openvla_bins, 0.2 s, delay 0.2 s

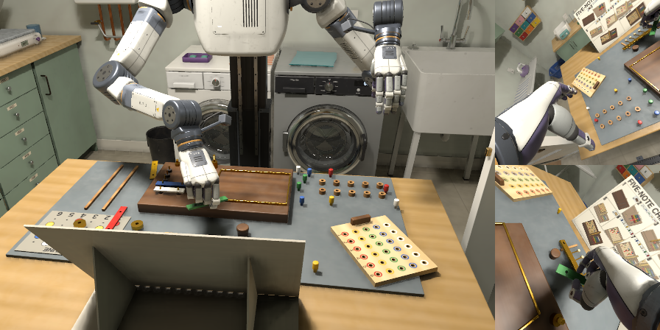R -92 94 996, 2 88 47, 43 42 -80, 6, tips 17 32 107, 18 61 108, 6 44 64, -10 42 57, -22 41 52. L 335 -163 1072, 2 88 48, 12 -48 87, 96, tips 15 12 123, 21 -106 124, 4 -106 125, -13 -107 122, -28 -104 102. Base. Camera 1490, -2 -88 -48

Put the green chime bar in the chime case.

115 114 146 128 148 138 0 128 128 128 128 128 128 128 128 128 128 128 128 128 128 128 128 128 128 128 128 128 255 128 128 128 128 128 128 128 128 128 128 128 128 128 128 128 128 128 128
